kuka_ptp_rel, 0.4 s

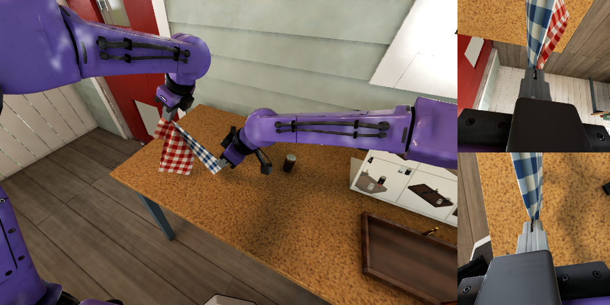R joints 132 13 57 97 -32 -43 -1, 490 96 166, 17 50 -85, 95 -32 0, 2. L joints 160 2 15 89 -16 -88 -57, 549 270 284, 17 51 -85, -95 32 0, 2. Torso joints 655. Base. Camera 131 14 574, 70 12 -70, 17 -99 0

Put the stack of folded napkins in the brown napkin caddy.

R: PTP_REL {A1 -5.08, A2 3.44, A3 -1.78, A4 5.24, A5 -11.66, A6 20.04, A7 -4.37}
R: GRIP(2.3)
L: PTP_REL {A1 2.03, A2 -8.49, A3 0.49, A4 2.29, A5 -3.66, A6 -0.91, A7 5.74}
L: GRIP(0.3)
